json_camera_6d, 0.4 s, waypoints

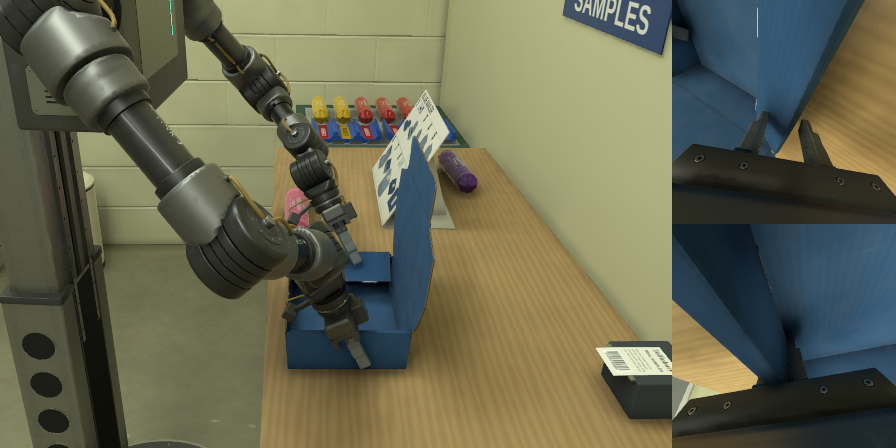R 48 242 1207, 41 82 40, -3 -43 90, 10. L 41 72 1441, 45 89 3, -5 -1 100, 43. Base. Camera 757, 3 -90 -43
{"right": {"position": [0.048, 0.242, 1.207], "rotation": [-0.912, 0.383, 0.150, -0.031, -0.427, 0.904], "gripper": 0.010}, "left": {"position": [0.041, 0.072, 1.441], "rotation": [-0.891, 0.452, -0.035, -0.045, -0.012, 0.999], "gripper": 0.043}, "base": [0.000, 0.000, 0.000]}

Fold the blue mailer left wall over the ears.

{"right": {"position": [0.050, 0.247, 1.212], "rotation": [-0.903, 0.400, 0.157, -0.035, -0.431, 0.902], "gripper": 0.009}, "left": {"position": [0.042, 0.084, 1.448], "rotation": [-0.898, 0.435, 0.063, -0.040, -0.224, 0.974], "gripper": 0.039}, "base": [0.000, 0.000, 0.000]}
